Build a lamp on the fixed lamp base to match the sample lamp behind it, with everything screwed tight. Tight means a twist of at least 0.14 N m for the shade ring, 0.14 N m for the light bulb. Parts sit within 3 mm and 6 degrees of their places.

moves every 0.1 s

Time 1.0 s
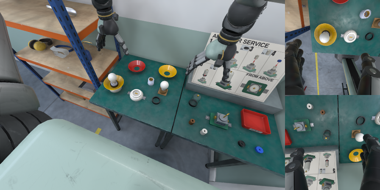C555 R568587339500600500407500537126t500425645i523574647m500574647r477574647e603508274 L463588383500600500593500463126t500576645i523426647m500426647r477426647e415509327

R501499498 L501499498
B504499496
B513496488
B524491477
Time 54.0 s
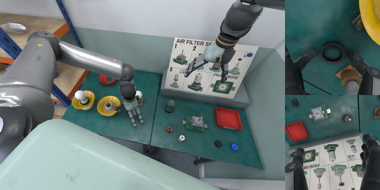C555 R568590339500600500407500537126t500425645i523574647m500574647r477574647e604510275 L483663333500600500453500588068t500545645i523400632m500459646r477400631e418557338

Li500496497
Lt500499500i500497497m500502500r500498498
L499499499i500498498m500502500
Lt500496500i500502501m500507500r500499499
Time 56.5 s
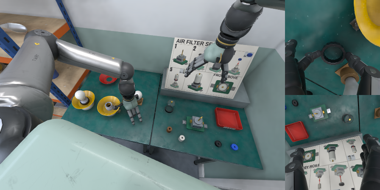C555 R568590339500600500407500537126t500425645i523574647m500574647r477574647e604510275 L482660333500600500453500588051t500537645i523420644m500468646r477413641e417555338

L501493499
L501495498
L500497498
hold
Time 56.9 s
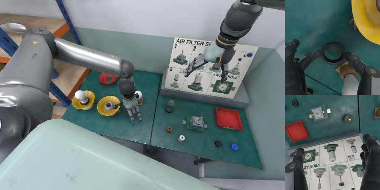C555 R568590339500600500407500537126t500425645i523574647m500574647r477574647e604510275 L482658333500600500453500588051t500537645i523422645m500468646r477416643e417554338

L500499499
hold
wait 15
L500496499500498500500
L499493499500496500500
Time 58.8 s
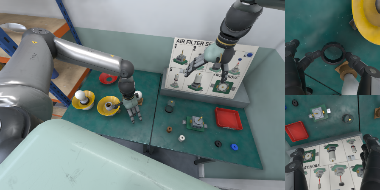C555 R568590339500600500407500537126t500425645i523574647m500574647r477574647e604510275 L482657333500600500451500587051t500537645i523422645m500468646r477416643e417554338

L499488499500494500500
L500485499500491500500
L499483499500489500500e499490500
L498484499500488500500
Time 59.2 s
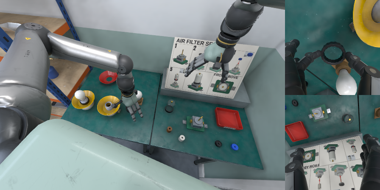C555 R568589339500600500407500537126t500425645i523574647m500574647r477574647e604509275 L482650333500600500439500579051t500537645i523422645m500468646r477416643e415550338

L498485499500486500500
L498486498500486501500e500488500
L496489499500486501500e501485500
L495492500500486500500
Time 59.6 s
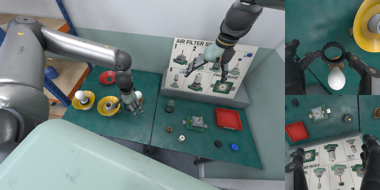C555 R568590339500600500407500537126t500425645i523574647m500574647r477574647e604510275 L480646333500600500423500564051t500537645i523422645m500468646r477416643e414545337

L491493500500485500500
L488492501500483500500
L486493501500482500500
L485493501500482500500
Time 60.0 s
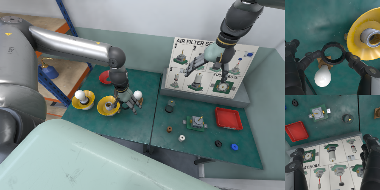C555 R568590339500600500407500537126t500425645i523574647m500574647r477574647e604510275 L475642334500600500409500542051t500537645i523422645m500468646r477416643e408544334

L484495502500481500500e486497492
L484496502500481501500
L485497502500481501500
L486498502500481500500
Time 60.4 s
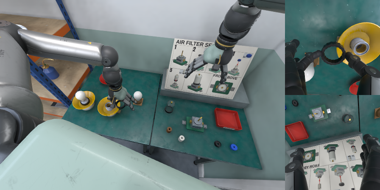C555 R568591339500600500407500537126t500425645i523574647m500574647r477574647e604511276 L468643335500600500401500514051t500537645i523422645m500468646r477416643e401545331

L487498502501482500500
L486499501501482500500
L486500501500482500500
L486500501500482500500
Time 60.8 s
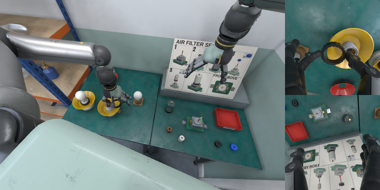C555 R568591339500600500407500537126t500425645i523574647m500574647r477574647e604511276 L462643336500600500401500486051t500537645i523422645m500468646r477416643e395546326

L487499501500481500500
L487499501500481500500
L488499501500482500500
L488500501500482500500
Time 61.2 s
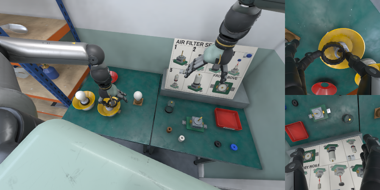C555 R568591339500600500407500537126t500425645i523574647m500574647r477574647e604511275 L456643337500600500409500459051t500537645i523422645m500468646r477416643e390547322

L488500501500481501500
L489500501501481501500
L491500500501483500500
L493500499500483500500
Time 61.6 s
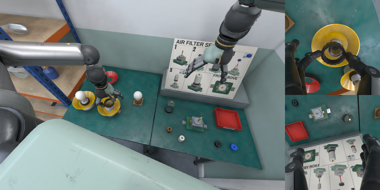C555 R568591339500600500407500537126t500425645i523574647m500574647r477574647e604511275 L451643338500600500424500435051t500537645i523422645m500468646r477416643e386548318

L495500500500483500500
L496500500500483500500
L498501499500483500500
L498501499500483500500
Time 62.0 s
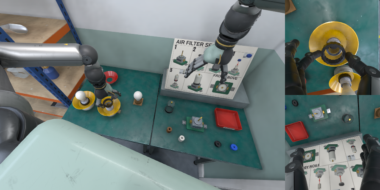C555 R568591339500600500407500537126t500425645i523574647m500574647r477574647e604511275 L449644339500600500444500417051t500537645i523422645m500468646r477416643e384549317

L499502499500482500500
L499503499500481500500e502498502
Re497504501 L499503499500482500500
L500502499501483500500e501500501
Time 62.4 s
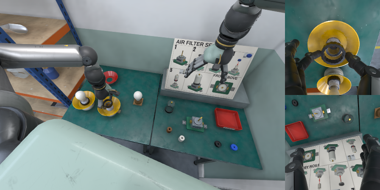C555 R568591339500600500407500537126t500425645i523574647m500574647r477574647e604510276 L449645339500600500469500405051t500537645i523422645m500468646r477416643e384548317

Re497503501 L500502498501484500500
L500501499500487500500e502498502
Re498504501 L499502498500491500500
L501499499500494500500e502497502
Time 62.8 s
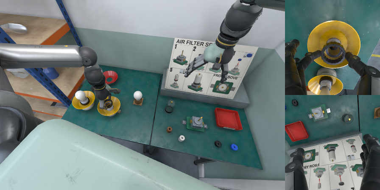C555 R568590339500600500407500537126t500425645i523574647m500574647r477574647e604510275 L448646339500600500486500401051t500537645i523422645m500468646r477416643e384548316

Re498503501
Le502497502
Re498503501
L501499500501500500500e502497502
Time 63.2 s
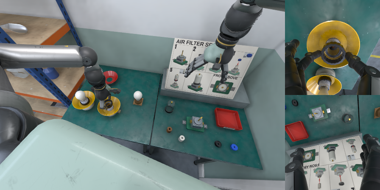C555 R568590339500600500407500537126t500425645i523574647m500574647r477574647e604510275 L448646338500600500488500401051t500537645i523422645m500468646r477416643e384549317

Re498503501
L501498499e502498502
hold
hold
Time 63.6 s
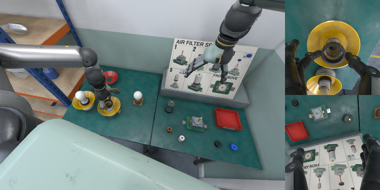C555 R568591339500600500407500537126t500425645i523574647m500574647r477574647e604510275 L449647339500600500488500401051t500537645i523422645m500468646r477416643e384549317

hold
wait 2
L501500499
hold
L501500498
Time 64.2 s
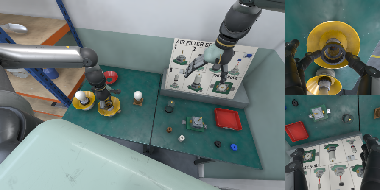C555 R568591339500600500407500537126t500425645i523574647m500574647r477574647e604510275 L449647339500600500488500401051t500537645i523422645m500468646r477416643e384549317

L501501498
hold
L501501499
L501502499
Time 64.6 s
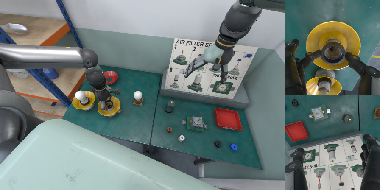C555 R568591339500600500407500537126t500425645i523574647m500574647r477574647e604510275 L449648338500600500488500401051t500537645i523422645m500468646r477416643e385549317

L501502499
L501502498
L501502498
L501502499
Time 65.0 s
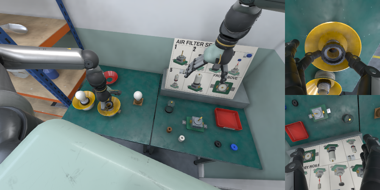C555 R568591339500600500407500537126t500425645i523574647m500574647r477574647e604510275 L449649338500600500488500401051t500537645i523422645m500468646r477416643e385550317

hold
hold
hold
L500499498
L499500498
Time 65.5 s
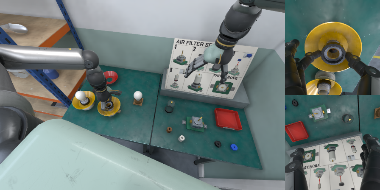C555 R568591339500600500407500537126t500425645i523574647m500574647r477574647e604510275 L449650338500600500488500401051t500537645i523422645m500468646r477416643e385550317

L499501499
L500502499
L501502499
L501502499
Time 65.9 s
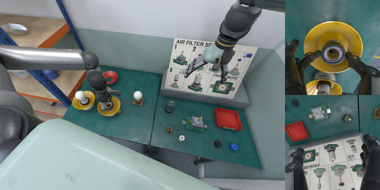C555 R568591339500600500407500537126t500425645i523574647m500574647r477574647e604510275 L449651338500600500488500401051t500537645i523422645m500468646r477416643e385550318

L500502499
L500501499
hold
hold
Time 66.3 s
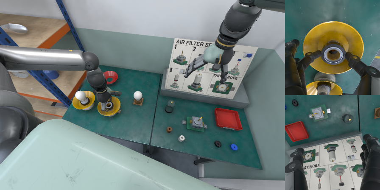C555 R568591339500600500407500537126t500425645i523574647m500574647r477574647e604510275 L449652338500600500488500401051t500537645i523422645m500468646r477416643e385551318

L500500499
hold
L500501499
L501502499
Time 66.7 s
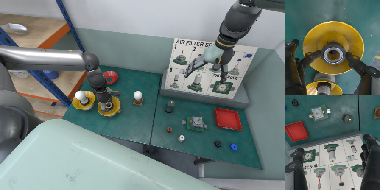C555 R568591339500600500407500537126t500425645i523574647m500574647r477574647e604510276 L449652338500600500488500401051t500537645i523422645m500468646r477416643e385551318

L501502498
L500502498
L500503498
L500503498
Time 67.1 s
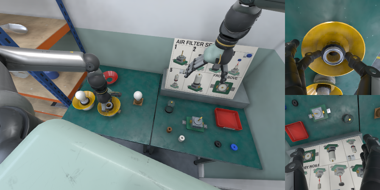C555 R568591339500600500407500537126t500425645i523574647m500574647r477574647e604510275 L449654338500600500488500401051t500537645i523422645m500468646r477416643e385551318

L500502499
L500502499
hold
L500500499
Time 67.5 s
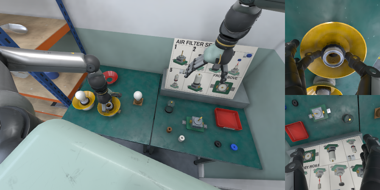C555 R568591339500600500407500537126t500425645i523574647m500574647r477574647e604510276 L449655338500600500488500401051t500537645i523422645m500468646r477416643e386552318

hold
hold
L500500499500506500500
L501500499500514500500
L501500498500522500500
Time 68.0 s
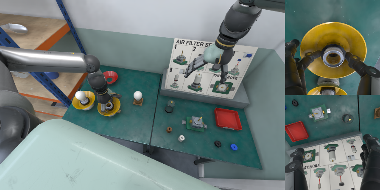C555 R568591339500600500407500537126t500425645i523574647m500574647r477574647e604510276 L449655338500600500474500404051t500537645i523422645m500468646r477416643e386552318

L501500498500528500500
L501500498500532500500
L501500498500535500500e503497504
Re499501501 L501500498500536500500
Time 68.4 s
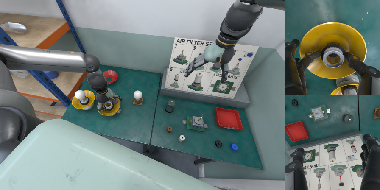C555 R568589339500600500407500537126t500425645i523574647m500574647r477574647e604509275 L449653338500600500431500427051t500537645i523422645m500468646r477416643e386549319

L501499498500535500500e503499503
Re499498502 L501500498500535500500
L501500498500535500500e502502502
Re500498502 L501501498500536501500
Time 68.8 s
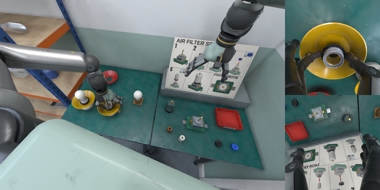C555 R568589339500600500407500537126t500425645i523574647m500574647r477574647e604509275 L449653338500600500404500472051t500537644i523422645m500469646r477416643e387548319

L501499498500535501500e502503501
L501500498500535500500
L500499498500535500500
L500499497500536500500
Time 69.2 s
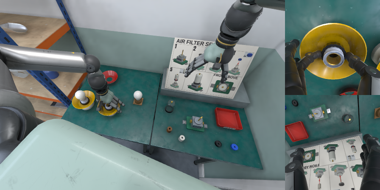C555 R568590339500600500407500537126t500425645i523574647m500574647r477574647e604510275 L449654337500600500403500526051t500538645i523422645m500469646r477416643e386550319

L500499497500535500500
L500499497500535500500e502496502
L500499497500535500500
L500499497500535500500
